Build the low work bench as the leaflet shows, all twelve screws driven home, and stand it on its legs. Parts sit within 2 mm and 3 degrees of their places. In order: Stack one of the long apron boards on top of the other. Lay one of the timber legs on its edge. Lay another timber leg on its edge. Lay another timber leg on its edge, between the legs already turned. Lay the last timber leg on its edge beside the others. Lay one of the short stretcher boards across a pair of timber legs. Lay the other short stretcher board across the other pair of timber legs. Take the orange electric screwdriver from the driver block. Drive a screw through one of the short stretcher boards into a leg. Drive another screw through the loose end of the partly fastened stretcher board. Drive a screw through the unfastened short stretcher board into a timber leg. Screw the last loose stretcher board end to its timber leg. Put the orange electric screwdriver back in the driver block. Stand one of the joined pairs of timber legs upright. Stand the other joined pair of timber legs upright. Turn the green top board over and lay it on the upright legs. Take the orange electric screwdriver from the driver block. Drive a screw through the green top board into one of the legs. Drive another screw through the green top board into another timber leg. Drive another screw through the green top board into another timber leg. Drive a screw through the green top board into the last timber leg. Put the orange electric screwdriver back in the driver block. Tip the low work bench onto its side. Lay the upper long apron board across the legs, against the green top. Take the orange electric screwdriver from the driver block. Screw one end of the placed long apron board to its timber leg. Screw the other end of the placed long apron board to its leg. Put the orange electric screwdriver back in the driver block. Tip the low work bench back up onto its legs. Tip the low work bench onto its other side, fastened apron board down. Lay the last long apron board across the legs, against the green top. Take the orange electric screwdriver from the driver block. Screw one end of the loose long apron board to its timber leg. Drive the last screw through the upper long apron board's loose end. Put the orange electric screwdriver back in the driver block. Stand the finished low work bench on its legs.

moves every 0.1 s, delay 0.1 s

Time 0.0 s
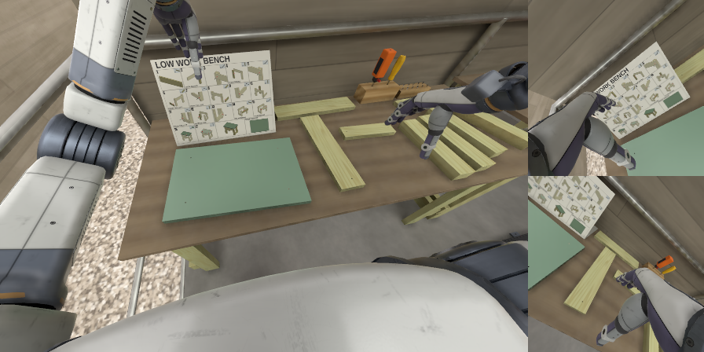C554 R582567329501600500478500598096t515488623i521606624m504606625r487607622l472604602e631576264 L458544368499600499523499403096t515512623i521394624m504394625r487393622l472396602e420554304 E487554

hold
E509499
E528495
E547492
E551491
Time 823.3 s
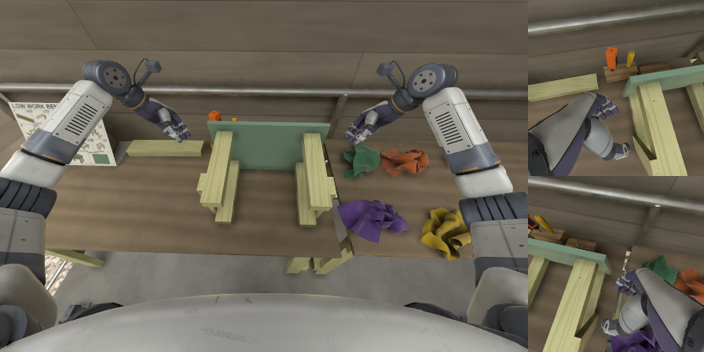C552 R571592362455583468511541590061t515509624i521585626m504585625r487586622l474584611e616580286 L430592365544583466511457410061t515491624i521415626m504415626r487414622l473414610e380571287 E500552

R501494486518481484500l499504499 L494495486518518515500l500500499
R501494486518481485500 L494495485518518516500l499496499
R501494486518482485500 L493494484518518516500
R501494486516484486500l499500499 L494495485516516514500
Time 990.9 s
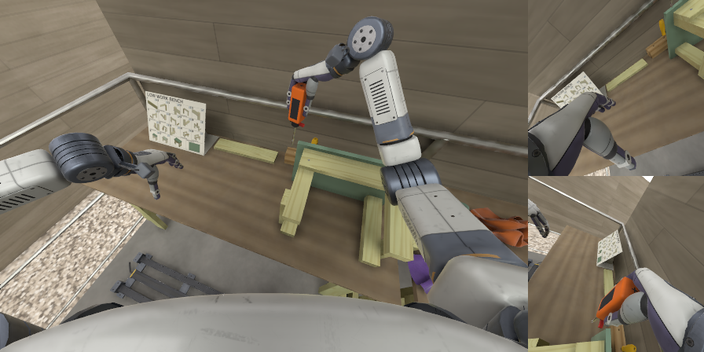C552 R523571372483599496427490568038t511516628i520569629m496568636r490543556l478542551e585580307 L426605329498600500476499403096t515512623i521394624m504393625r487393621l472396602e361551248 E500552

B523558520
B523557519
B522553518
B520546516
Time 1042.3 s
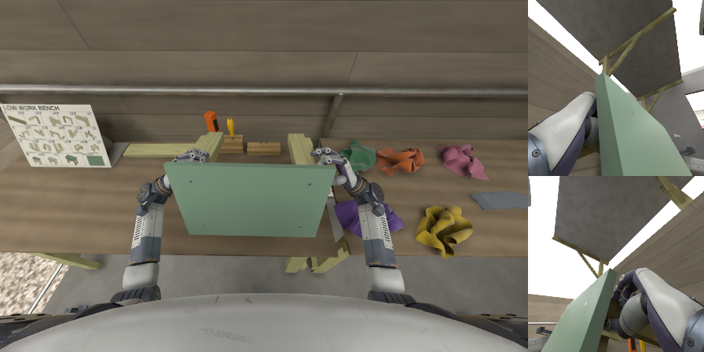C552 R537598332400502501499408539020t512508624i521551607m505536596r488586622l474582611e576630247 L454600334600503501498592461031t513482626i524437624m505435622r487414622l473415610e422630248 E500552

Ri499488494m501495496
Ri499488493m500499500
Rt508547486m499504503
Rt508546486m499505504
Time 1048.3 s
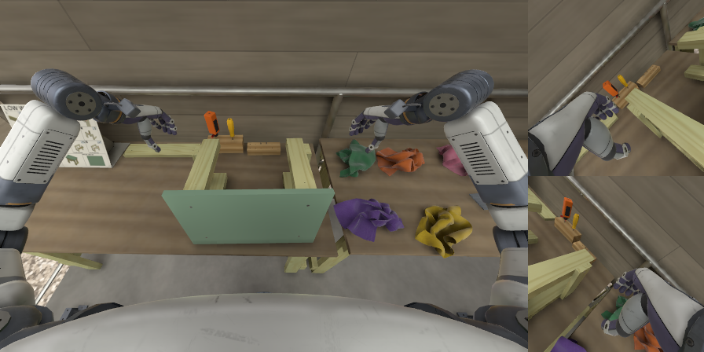C552 R571586353496600502473497596062t515508624i521585625m504585625r488586622l473587609e625581271 L423585353503600502474502403061t515491624i521415626m504415625r487414622l474416611e372580269 E500552

hold
L500500500499500501500
R500500500
L500500500
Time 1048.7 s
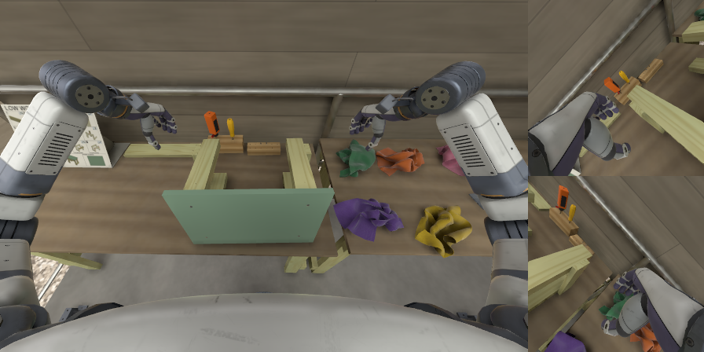C552 R572585354501600500475500597062t515508624i521585625m504585625r488586622l473587609e623580276 L423585355499600499476499403061t515491624i521415626m504415625r487414622l474416611e374579274 E500552

hold
hold
B500501500
B500505499
B500513496
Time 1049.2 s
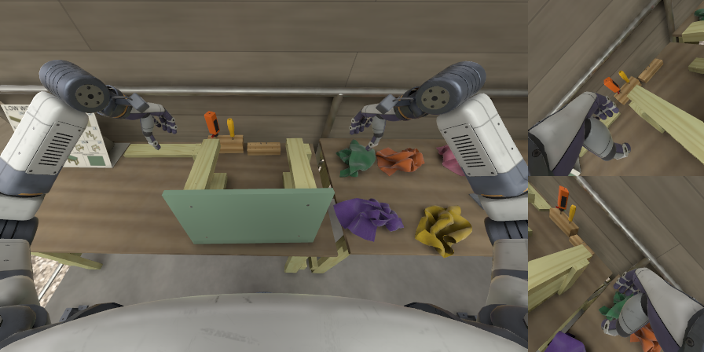C552 R572585354500600500475500597062t515508624i521585625m504585625r488586622l473587609e623580276 L423585355499600499476499403061t515491624i521415626m504415625r487414622l474416611e374579275 E500552

B500522493
B501531491
B501540488
B499547486
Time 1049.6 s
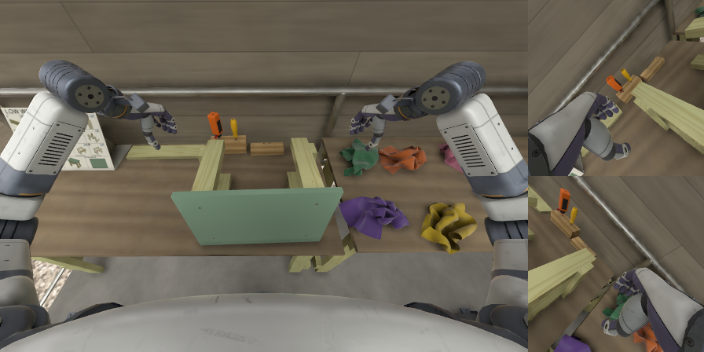C552 R572585354500600500475500597062t515508624i521585625m504585625r488586622l473587609e622580276 L423585355498600499476499403061t515491624i521415626m504415625r487414622l474416611e373579275 E500552

B499553484
B499558483
B498563481
B497567480
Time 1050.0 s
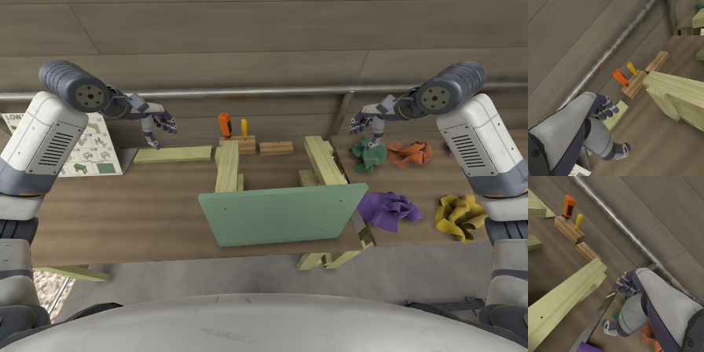C552 R572585354500600500475500597062t515508624i521585625m504585625r488586622l473587609e626580277 L423585355499600499476499403061t515491624i521415626m504415625r487414622l474416611e377579274 E500552

B495570479
B494570479
B494571479
B493569479
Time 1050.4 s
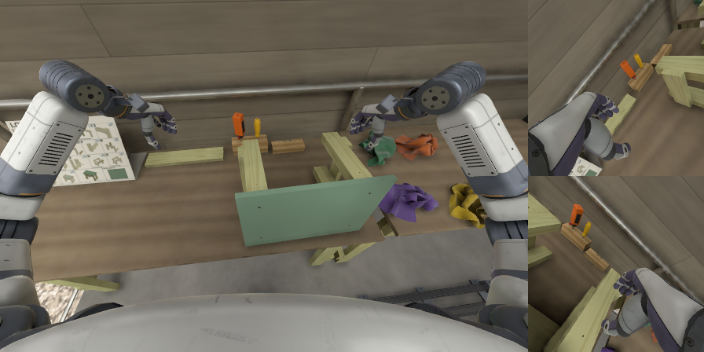C552 R572585354500600500475500597062t515508624i521585625m504585625r488586622l473587609e626580277 L423585355499600499476499403061t515491624i521415626m504415625r487414622l474416611e377579274 E500552

B491567480
B491563481
B491557483
B491551484
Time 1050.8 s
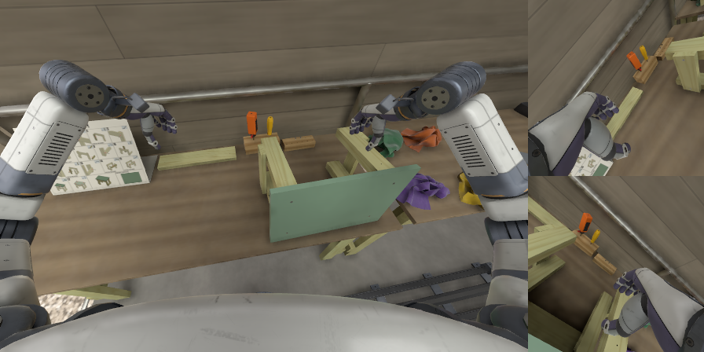C552 R572585354501600500475500597062t515508624i521585625m504585625r488586622l473587609e626580277 L423585355499600499476499403061t515491624i521415626m504415625r487414622l474416611e377579274 E500552

B492546486
B492539488
B493531491
B496522493
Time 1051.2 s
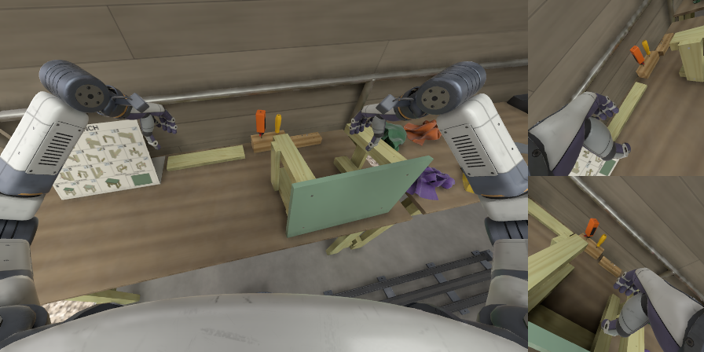C552 R572585354501600500475500597062t515508624i521585625m504585625r488586622l473587609e625580276 L423585355499600499476499403061t515491624i521415626m504415625r487414622l474416611e376579274 E500552

B497513496
hold
hold
hold
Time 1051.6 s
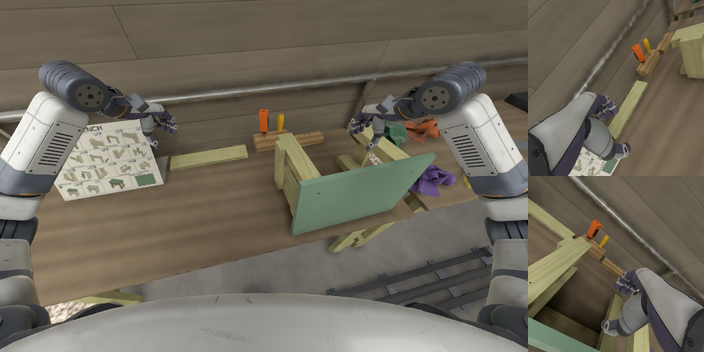C552 R572585354501600500475500597062t515508624i521585625m504585625r488586622l473587609e623580276 L423585355499600499476499403061t515491624i521415626m504415625r487414622l474416611e374579275 E500552

hold
hold
hold
hold
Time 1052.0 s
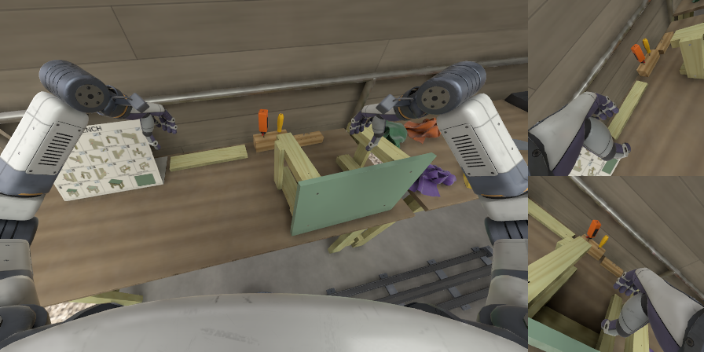C552 R572585354500600500475500597062t515508624i521585625m504585625r488586622l473587609e623580276 L423585355499600499476499403061t515491624i521415626m504415625r487414622l474416611e374579274 E500552

hold
R501501500 L501501500
R500505500e500505500 L500506500e500505500
R499513500e500514500 L499514500e500514500
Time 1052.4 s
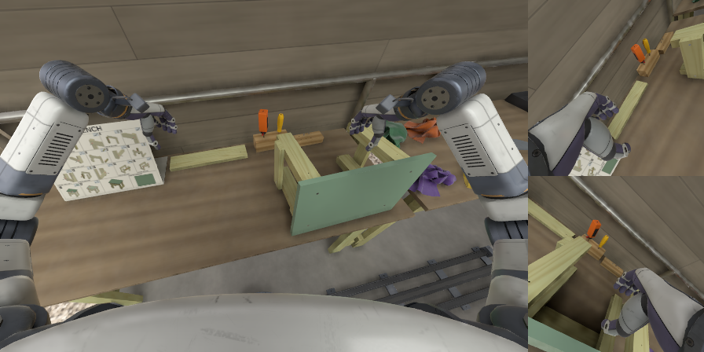C552 R572585354500600500475500597062t515508624i521585625m504585625r488586622l473587609e623580275 L423585355499600499476499403061t515491624i521415626m504415625r487414622l474416611e374579274 E500552

R499522500e500521500 L499522500e500521500
R500527501e500525498 L500527501e500524499
R501527500e500524498 L501526500e500523498
R500524500e500522499 L500523500e500522499
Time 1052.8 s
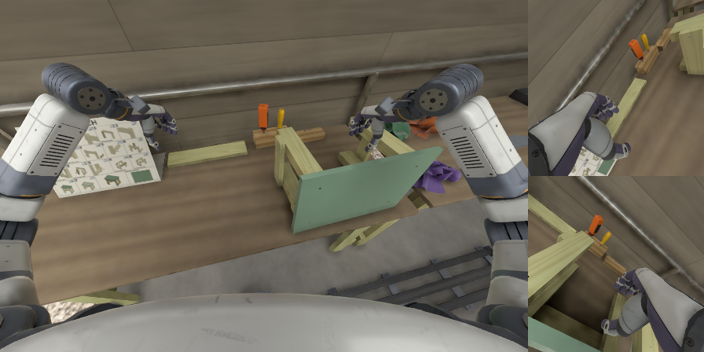C552 R572586354500600500475500597062t515508624i521585625m504585625r488586622l473587609e623581275 L423586355499600499476499403061t515491624i521415626m504415625r487414622l474416611e374579274 E500552

R500521500e500521500 L500520499e500521500
R500517500e500519502 L500517500e500520502
R500510500e500514503 L500510500e500514503
R500503500
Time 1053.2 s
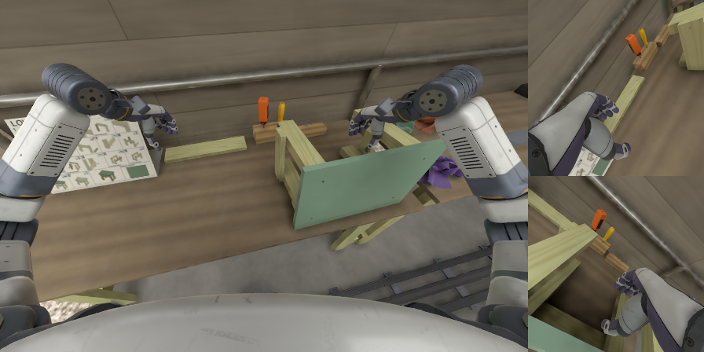C552 R572586354500600500475500597062t515508624i521585625m504585625r488586622l473587609e623580275 L423586355499600499476499403061t515491624i521415626m504415625r487414622l474416611e374578274 E500552

L500500500
hold
hold
hold
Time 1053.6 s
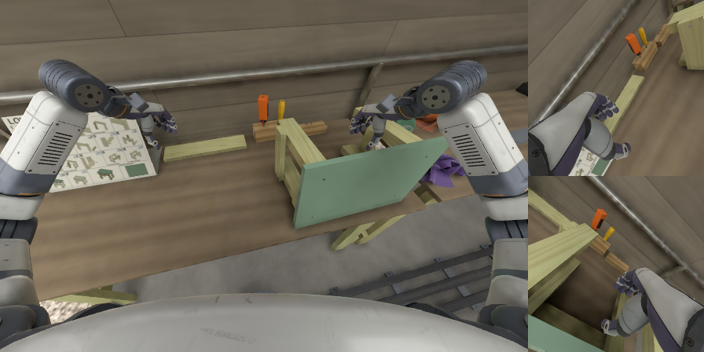C552 R572585354500600500475500597062t515508624i521585625m504585625r488586622l473587609e623580276 L423585355499600499476499403061t515491624i521415626m504415625r487414622l474416611e374578275 E500552

R499497496t500492500i500508500m500508500r500508500l500507498 L499504506500499500500t500508500i500491500m500492500r500492500l499493498
R499493489t500481499i500516500m500520500r500520500l499515494 L499509511500497500500t500520499i500483500m500480500r500480500l498482493
R499487480t500481499i500515500m500519500l499515494 L498516519500495500500t500519499i500484500m500481500r500484500l499483493
R500482472i500509499r500511499 L498523527500493500500i500489498r500490499
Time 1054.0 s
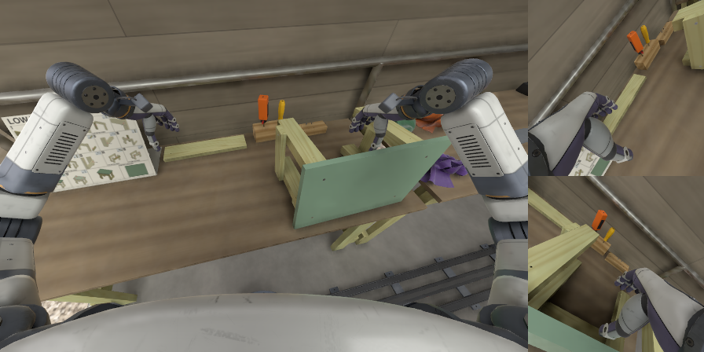C552 R572583351500600500475500597089t515495624i521598626m504599626r487601622l472598605e624579275 L423587358499600499478499402090t515506624i521401626m504401626r487400622l473406607e375579275 E500552

R499477464i500505499 L499529536500491500500r500496499l499493496
R498472458500499500500t501485496r500501500 L501531541501489500500l499494497
R498472458t501480496 L502532542501488500500
R498477464l500502499 L502534544501488501500
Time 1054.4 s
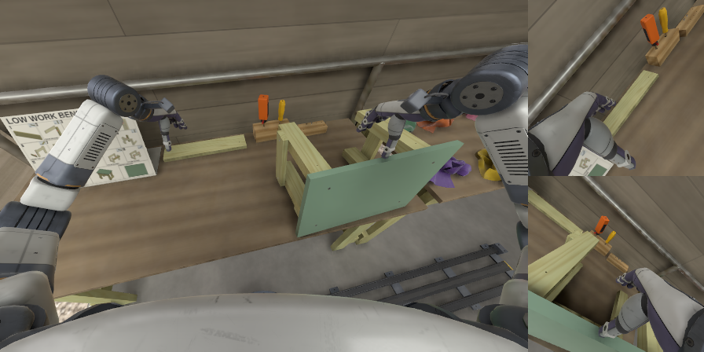C552 R571574337500600501474499597096t515493624i521604625m504606625r487607621l472603603e628575270 L423599372499600499491499400096t515512623i521394624m504394625r487394621l473398603e381584281 E500552

R499485478t500498499 L501536548501489501500
R499491488 L499537550501489500500
R499495494 L498535547501489500500
L498532544501488501500
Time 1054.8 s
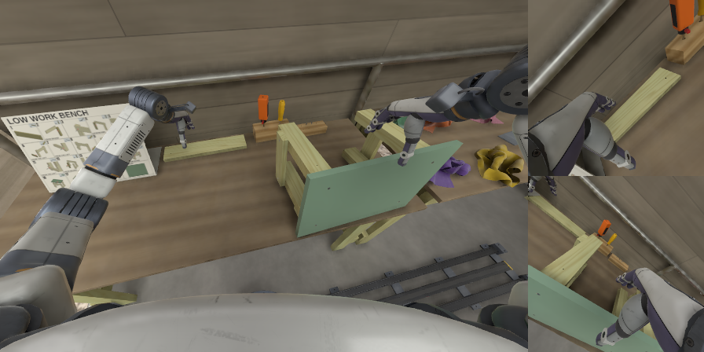C552 R570568328500600501474499597096t515488623i521604625m504606625r487607622l472604602e631571267 L422613392500600498507498400096t515512623i521394624m504394625r487393621l472395602e393587291 E500552

L499533542501489501500
R501500500t500500501 L501537541501490500500
L501537535501492500500
L501533526501493501500
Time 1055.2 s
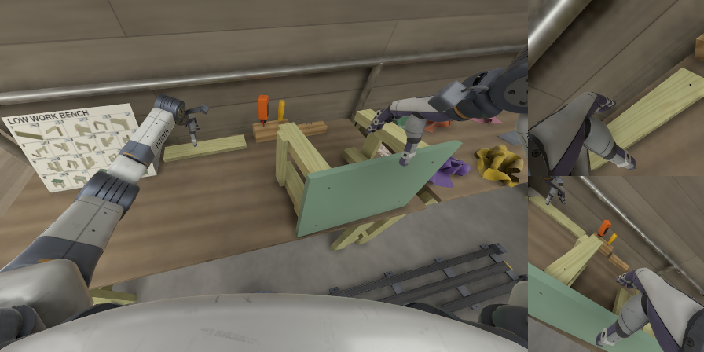C552 R570567328500600500474500597096t515488623i521604625m504606625r487607622l472605602e631571267 L422627408500600498521498402096t515512623i521394624m504394625r487393621l472395602e408586302 E500552

L500525514
L500518506
L499510502
hold
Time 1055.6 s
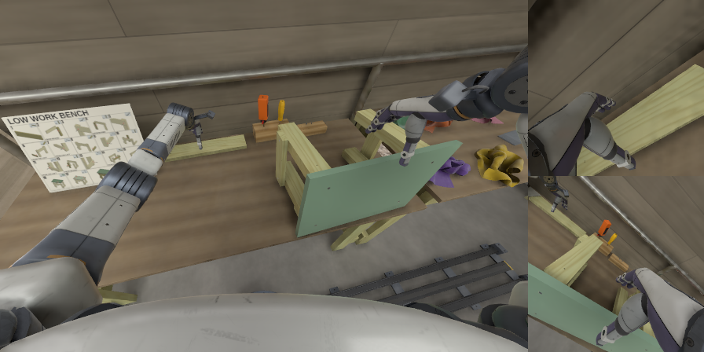C552 R570567328500600500474500597096t515488623i521604625m504606625r487607622l472605602e631571267 L422637414499600498526499403096t515512623i521394624m504394625r487393621l472395602e418584308 E500552

hold
hold
R500500500
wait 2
L500504500
L499509500
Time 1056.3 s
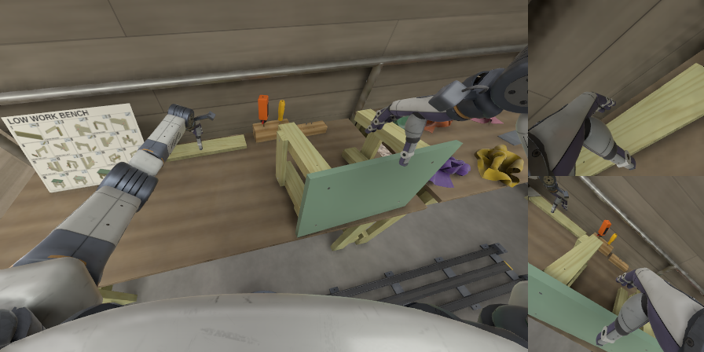C552 R570567328500600500474500597096t515488623i521604625m504606625r487607622l472605602e631571267 L422637414499600499526499403096t515512623i521394624m504394625r487393621l472395602e419584308 E500552

L499515501
L498520501
L499522501
L499522499
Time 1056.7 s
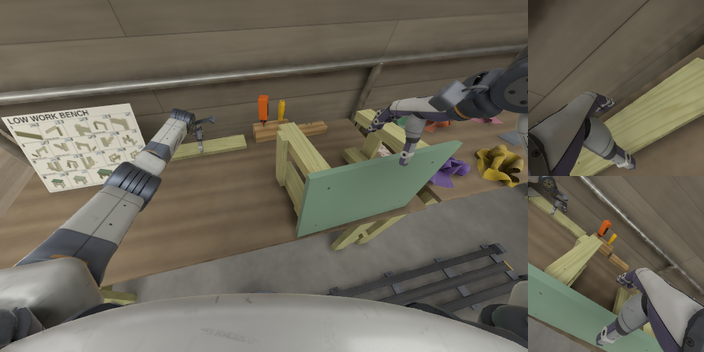C552 R570567328500600500474500597096t515488623i521604625m504606625r487607622l472605602e631571267 L422643414499600499526499403096t515512623i521394624m504394625r487393621l472395602e421585308 E500552

L500518499
L499512499
L500506500
L500502500
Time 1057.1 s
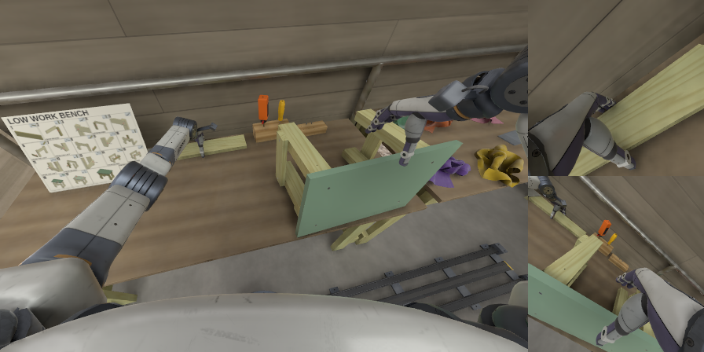C552 R570567328500600500474500597096t515488623i521604625m504606625r487607622l472605602e631571267 L421650414499600499526499403096t515512623i521394624m504394625r487393621l472395602e424585309 E500552

hold
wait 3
Lt500490501i500505501m500505500r500506500l500503502
hold
Lt500492501i500507501m500505500r500506500l500503502
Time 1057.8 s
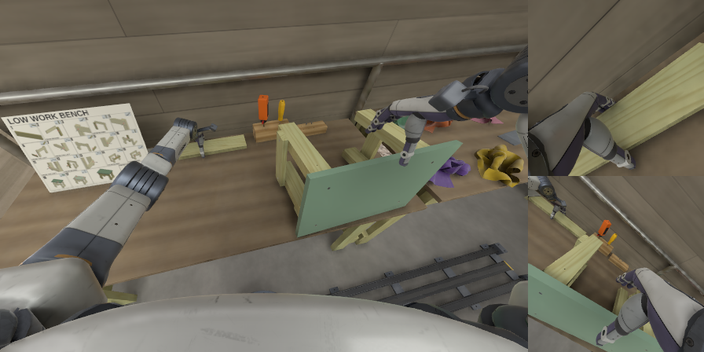C552 R570567328500600500474500597096t515488623i521604625m504606625r487607622l472605602e631571267 L421650414499600499526499403096t515512623i521395624m504394625r487394621l472396602e424585309 E500552

Lt500494500i500501500m500505500r500506500l500504502
Lt500494500m500505500r500506500
Lt500498500i500502500m501500500r500501500l500505502
Lt500478501i499512502m500505500r500504501
Lt502457496i499523502m500511500r501507501l500502501
Lt504442488i499531501m500517500r501510501
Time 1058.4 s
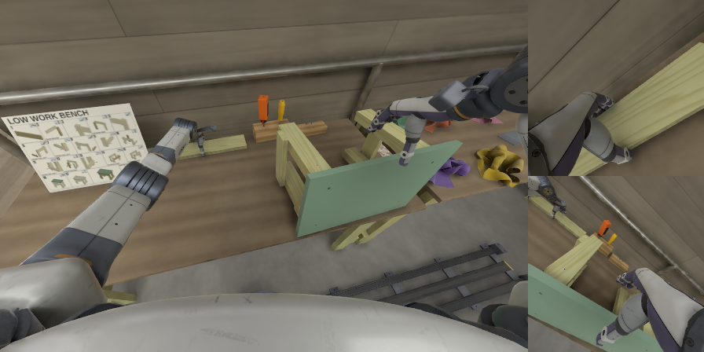C552 R570567328500600500474500597096t515488623i521604625m504606625r487607622l472605602e631571267 L421651414499600499526499403084t515500624i521401625m504401625r487401621l472404606e424585309 E500552

hold
Lt504443487i499532500m501518499l500502501
hold
hold
R498500502498502500500 L500496501m500518499
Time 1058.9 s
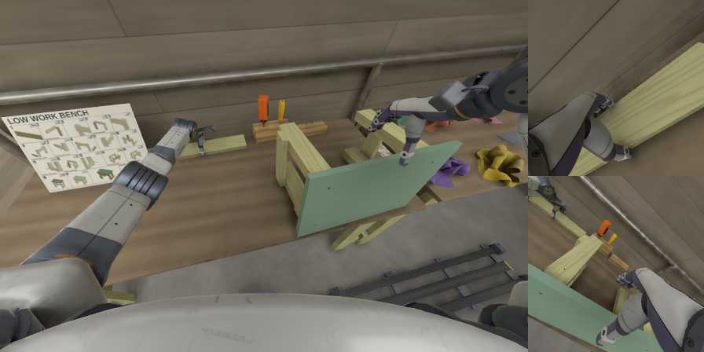C552 R570567328500600500474500597096t515488623i521604625m504606625r487607622l472605602e631571267 L421651414499600499525499403082t516499625i521402625m504401625r487401621l472406607e424585309 E500552

R496500504496505501500e496495511 L500491501
R493500508492508502500e494491518 L501480500501500500500
R491500511489512502500e492488524 L501470499
R488500514487515503500e487485530 L501458500
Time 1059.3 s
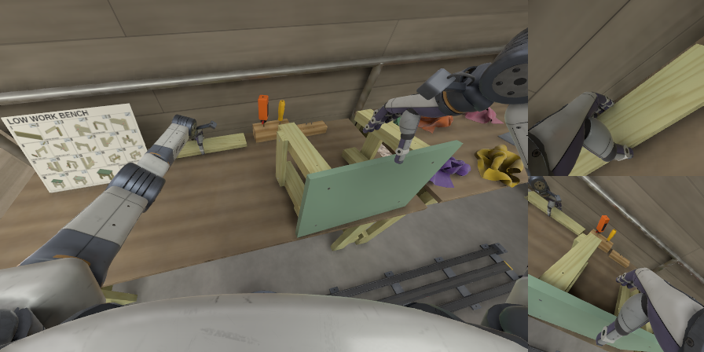C552 R568568330498600493482507598096t515488623i521604625m504606625r487607622l472605602e629569271 L421646413499600499525499403082t517499625i521401625m503401625r487402621l472406608e422586308 E500552

R487500516485518503500e486482531 L502452500501500498500
R487501516484519503500e486480529 L506450497503502496500t501444486e478495495
R487501516483519503500e486479526 L509454491505504493500e474502489
R487501516483519504500e486479523 L516461487508506488500e473509483
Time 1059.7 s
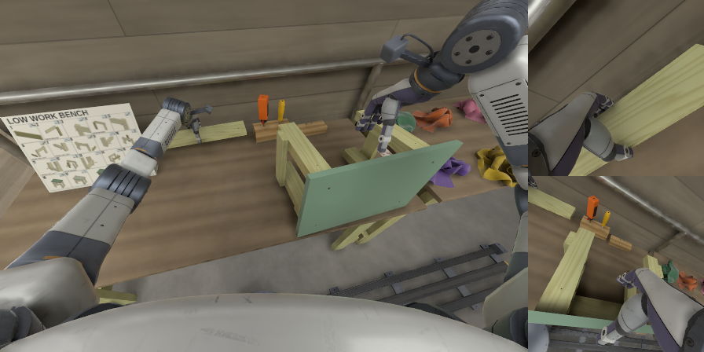C552 R563568336490596473506528596096t515488623i521604625m504606625r487607622l472605602e624562283 L423627413502600502524501403082t516499625i521401625m503401625r487402621l472406608e415585306 E500552

R487501516484519504500e488479519 L521469483510507484500
R487501515484519504500e487479518 L526475480512509481500
R487501514484518504500e486480517 L528478478513509480500
R486501515483519504500e486480517 L529480478514510479500
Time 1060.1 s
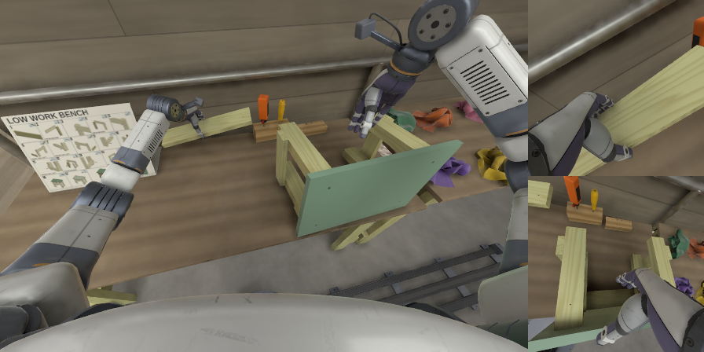C552 R558568342477588458525548584096t515488623i521604625m504606625r487607622l472605602e619553291 L431616408520597513516510402082t516499624i521402625m503401625r487402621l472406608e405590298 E500552

R486502516484519504500 L530482478514510479500
R487503515484519504500e485481513 L529482478514510479500e495516484
R487504514484518504500e487478511 L529481478514510479500e496523474
R488502513484519503500e486478510 L528480477515509478500e499523475
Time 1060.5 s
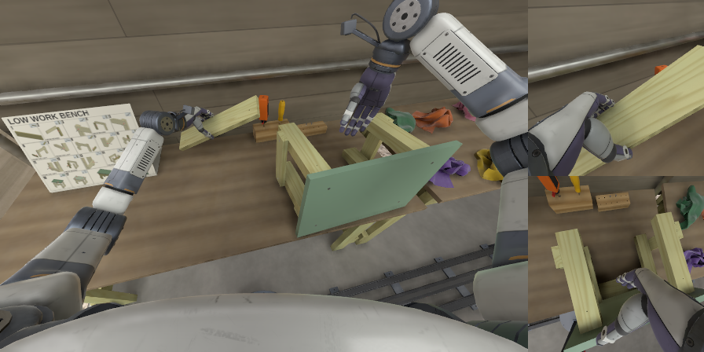C552 R551569348457572446543569558096t515488623i521604625m504606625r487607622l472605602e612547298 L446608398552581527507527404082t515499624i521402625m503401625r487402621l472406608e400600287 E500552

R487502513483519503500e482483513 L530481475515509478500
R486500514483519504500e482483512 L530478478515510479500
R487501515484519504500e483486510 L530482479514510479500
R488501514484519504500e483489510 L530483479514510479500
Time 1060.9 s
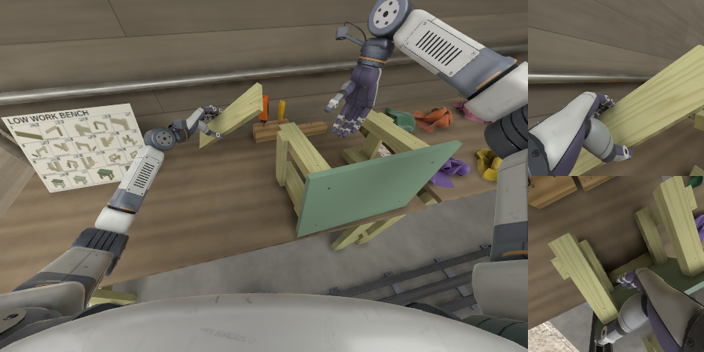C552 R545569354439556444551582527096t515488623i521604625m504606625r487607622l472605602e606539303 L459599389576556533505546411082t515499624i521402625m503401625r487401621l472406608e400608277 E500552

R488502514484519504500 L532484478513510479500
R488503512483519504500 L532483479514510479500
R487503512483519504500 L532483481514510479500
R487503512483519504500 L532484481514510479500
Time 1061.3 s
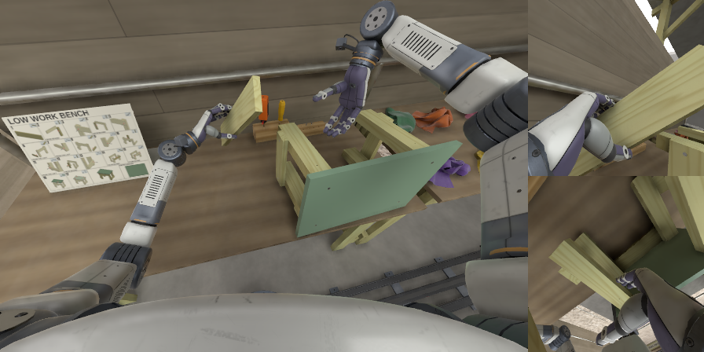C552 R540569360422540451549587494096t515488623i521604625m504606625r487607622l472605602e599537307 L472591381592526529509560421082t514499624i521402625m503402625r487401621l472406608e413618272 E500552

R487502513484519503500 L532483480514510480500e550514497
R487502512484519503500 L528484482513509482500e542508499
R486501512484519504500 L524484486511507484500e537504502
R483502512484518504500 L518489489508505488500
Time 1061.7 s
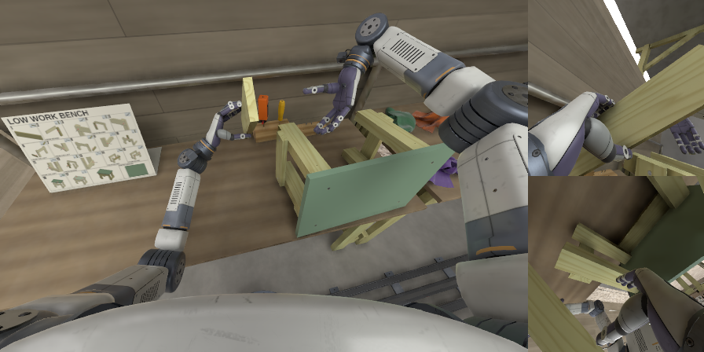C552 R534570366410527467539584462096t515488623i521604625m504606625r487607622l472605602e592541311 L484583373598495519517571431082t514499624i521402625m503402625r487401621l472406608e433625271 E500552

R480502511485516504500 L512492493505504492500
R474503506488513503500 L505496496
R468503501492510502500 L502498498
R463504498495506501500 Li501531500r500510501
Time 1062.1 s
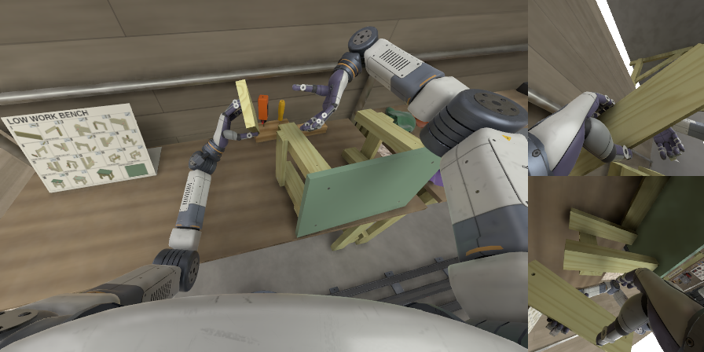C552 R524571370403517482525576439096t515488623i521604625m504606625r487607622l472605602e588545313 L488580370598485514521573435082t514499624i521402625m503402625r487401621l472406608e442625271 E500552

R463505496
R470505496
R480504497
R490502498
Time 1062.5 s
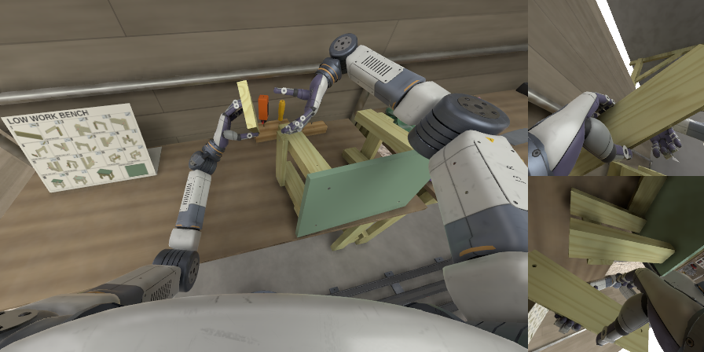C552 R512572369402516485522574436096t515488623i521604625m504606625r487607622l472605602e584548315 L488580370598485514521573435082t514499624i522402625m504402625r487401621l472406608e442625271 E500552

hold
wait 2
R500500500
Lt505443487 B500502500
B498508498
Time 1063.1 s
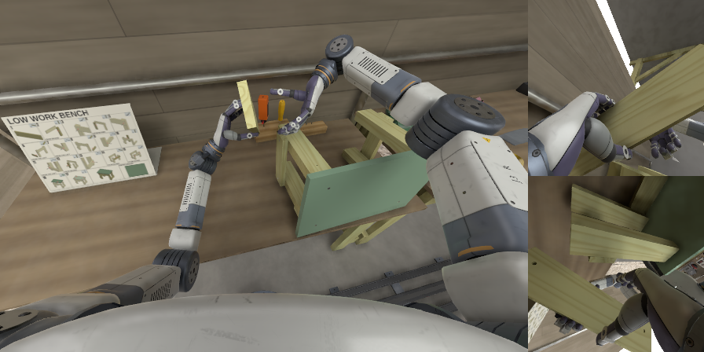C552 R509573368402516485522574436096t515488623i521604625m504606625r487607622l472605602e583548315 L488580370598485514521573435082t514499624i522402625m504402625r487401621l472406608e442625271 E500552

B495519495
B493532493
B490543491
B488551489
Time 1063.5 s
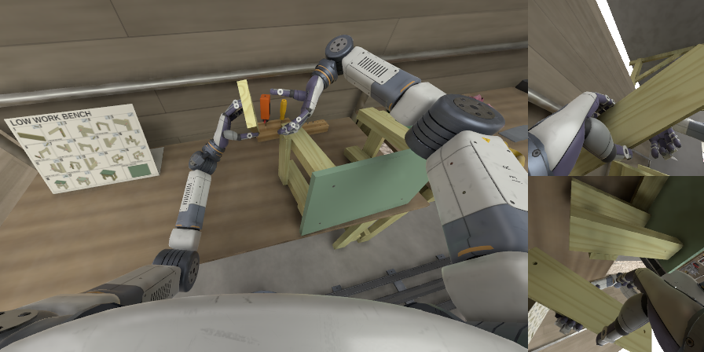C552 R509573368402516485522574436096t515488623i521604625m504606625r487607622l472605602e580548314 L488580370598485514520573435082t515499624i522402625m504402625r487402621l472406608e438625271 E500552

B486558486
B484561485
B482563485
B482563486
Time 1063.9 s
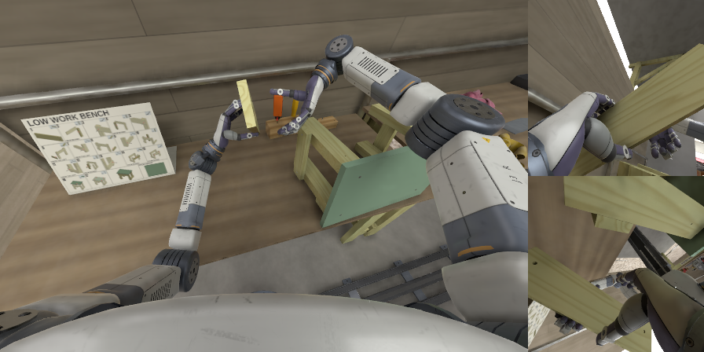C552 R509573368402516485522574436096t515488623i521604625m504606625r487607622l472605602e583548315 L488580370598485514521573435082t515499624i522402625m504402625r487402621l472406608e442625271 E500552

B482561486
B483556487
B484550488
B486541490
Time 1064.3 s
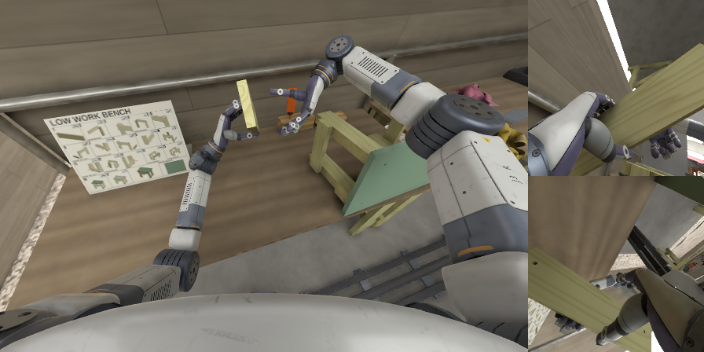C552 R510573368402516485522574436096t515488623i521604625m504606625r487607622l472605602e584548315 L488580370598485514521573435082t515499624i522402625m504402625r487402621l472406608e442625271 E500552

B490531492
B493521495
B496510498
L502499501500500500500
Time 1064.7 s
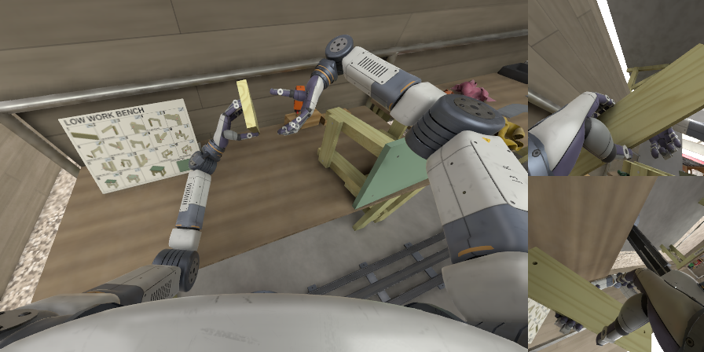C552 R510573368402517485522574436096t515488623i521604625m504606625r487607622l472605602e583548315 L488580371598485514521573435082t515499624i522402625m504402625r487402621l472406608e442625271 E500552

L502499500
hold
hold
hold
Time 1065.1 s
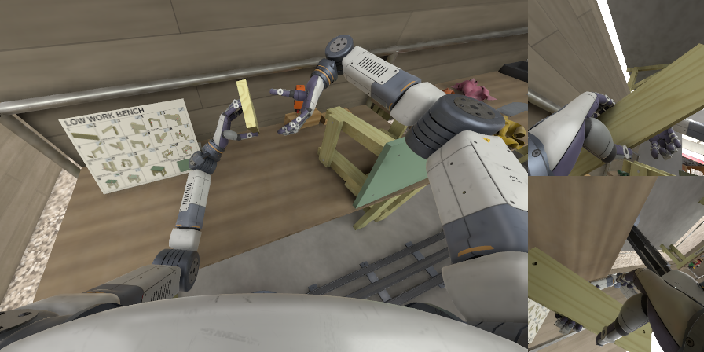C552 R509573368402516485522574436096t515488623i521604625m504606625r487607622l472605602e583548315 L488580370598485514521573435082t515499624i522402625m504402625r487402621l472406608e442625271 E500552

hold
hold
hold
hold
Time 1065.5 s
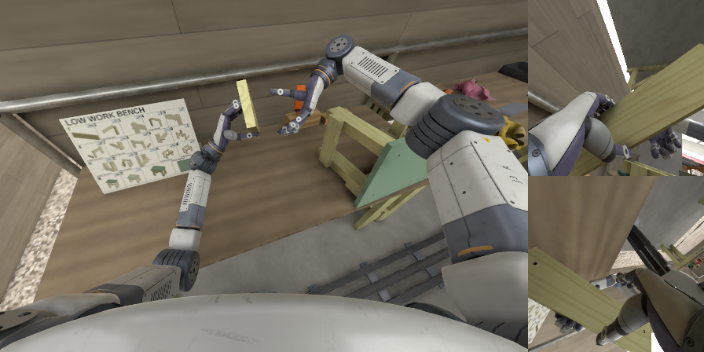C552 R509573368402516485522574436096t515488623i521604625m504606625r487607622l472605602e583548315 L488580370598485514521573435082t515499624i522402625m504402625r487402621l472406608e442625271 E500552

hold
hold
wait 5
Lt506443487i499530500m500518500
hold
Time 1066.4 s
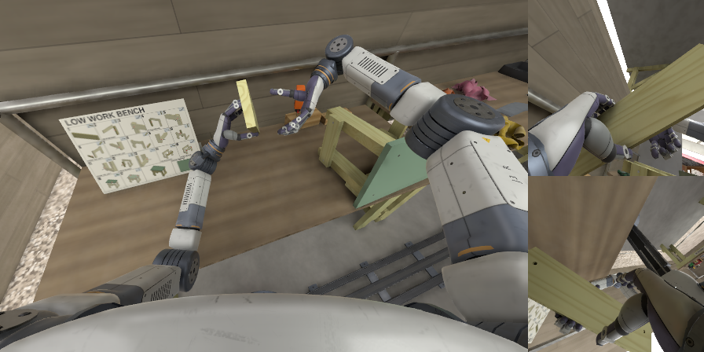C552 R509573368402516485522574436096t515488623i521604625m504606625r487607622l472605602e583548315 L488580370598485514521573435082t515499624i522402625m504402625r487402621l472406608e442625271 E500552

R497500499
R493501499
R486502498500500501500
R479503497 Lt502443487
